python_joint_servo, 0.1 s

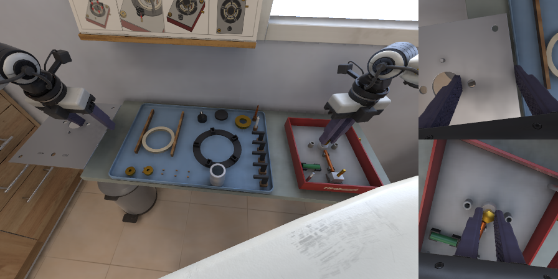R joints 60 92 -72 105 -92 78 -153, 351 -501 58, 0 0 -100, -22 -97 0, 19. L joints 90 32 -98 73 -93 65 -163, 632 169 89, 28 -13 -95, -44 -90 0, 81. Torso joints 334. Base. Head -20 52. Camera 141 -26 516, 58 -21 -79, -34 -94 0
right.servo_j([1.050, 1.601, -1.259, 1.837, -1.614, 1.367, -2.674])
right.gripper.move(0.019)
left.servo_j([1.571, 0.550, -1.714, 1.279, -1.622, 1.134, -2.839])
left.gripper.move(0.081)
torso.move(0.334)
base.move(0.000, 0.000, 0.000)
head.move(-0.350, 0.906)

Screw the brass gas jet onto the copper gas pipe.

right.servo_j([1.044, 1.601, -1.263, 1.834, -1.616, 1.357, -2.676])
right.gripper.move(0.000)
left.servo_j([1.576, 0.546, -1.717, 1.281, -1.627, 1.140, -2.833])
left.gripper.move(0.071)
head.move(-0.349, 0.904)
